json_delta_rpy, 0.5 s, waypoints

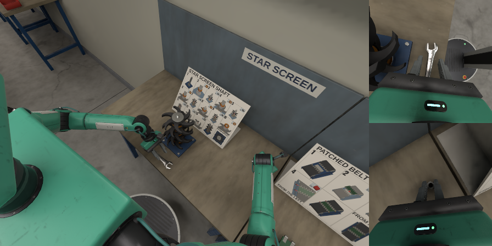R 711 -443 16, 50 -27 -82, -47 -89 1, 18. L 403 55 65, -7 -54 -84, -99 12 0, 42. Base. Camera 147 -255 956, 46 30 -83, 57 -82 2

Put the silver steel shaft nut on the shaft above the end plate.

{"right": {"position": {"x": -4.8, "y": 14.0, "z": 33.6}, "rotation": {"roll": -0.2, "pitch": 0.0, "yaw": 0.7}, "grip": 0.00}, "left": {"position": {"x": -0.1, "y": -0.8, "z": -0.2}}, "base": {"forward": -0.3, "left": 0.2, "turn_left": 0.0}}
